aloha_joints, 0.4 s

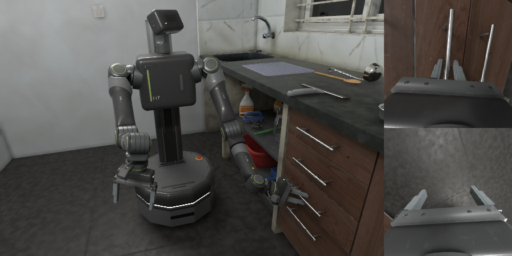R joints 54 4 61 -5 -110 27, 671 -206 585, 7 -21 -98, -35 -92 17, 110. L joints 36 9 30 -69 -64 25, 638 464 420, 31 89 -33, 0 -34 -94, 26. Torso joints 390. Camera 1353 -128 1120, -90 18 -40, 21 98 -5
[0.634, 0.156, 0.530, -1.198, -1.123, 0.428, 0.23, 0.934, 0.063, 1.063, -0.089, -1.925, 0.474, 1.00, 0.390]

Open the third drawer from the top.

[0.629, 0.156, 0.543, -1.194, -1.126, 0.419, 0.14, 0.934, 0.063, 1.063, -0.089, -1.924, 0.474, 1.00, 0.390]
